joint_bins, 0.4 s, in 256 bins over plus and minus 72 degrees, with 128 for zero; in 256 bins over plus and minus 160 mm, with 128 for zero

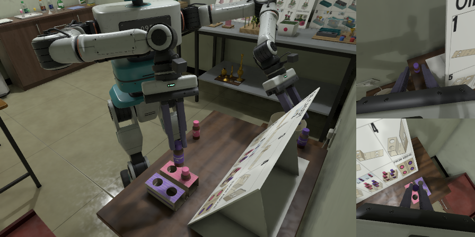R joints 99 18 -88 75 -103 88 -113, 618 -96 187, 36 -7 -93, -18 -98 0, 19. L joints 110 58 -124 105 -128 55 -101, 612 361 106, 65 17 -74, 26 -96 0, 42. Torso joints 280. Camera 1035 -267 582, -75 32 -58, 42 91 -5

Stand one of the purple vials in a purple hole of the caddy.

120 132 124 123 123 120 128 3 128 128 128 128 128 128 128 84 128
